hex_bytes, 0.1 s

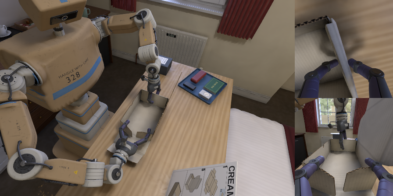R 1 658 422, 38 5 92, 93 0 -38, 92, tips 0 -53 146, 0 56 146. L 89 700 637, 12 99 -1, 59 -6 80, 20, tips 0 17 146, 0 -19 146. Base. Camera 736, 5 73 68, 100 -7 0

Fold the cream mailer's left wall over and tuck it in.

7F97F680780080080050C800800800800800800800800800800800800D9180081D803800800800800800800
